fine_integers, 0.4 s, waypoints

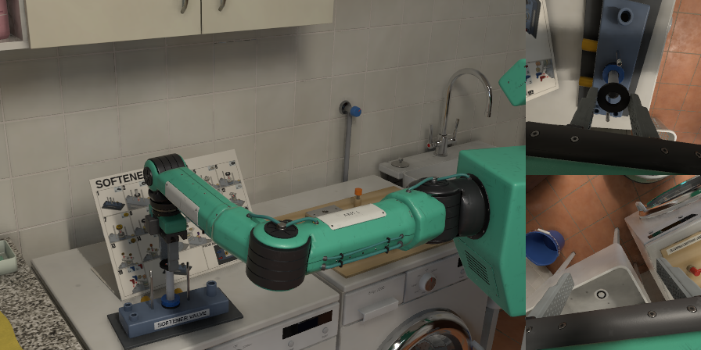R 460 -332 216, 0 0 -100, 0 100 0, 110. L 264 766 158, 1 0 -100, -97 -22 -1, 41. Base. Camera -1030 911 869, 90 -25 -37, -26 -97 2
46015,-33188,21616,1,-31397,8,11000,26368,76611,15821,-24557,19540,-190,4073,0,0,0

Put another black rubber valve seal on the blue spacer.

46038,-33186,21606,1,-31406,-4,11000,26439,76634,14313,-24538,19532,-219,2871,-2,0,1
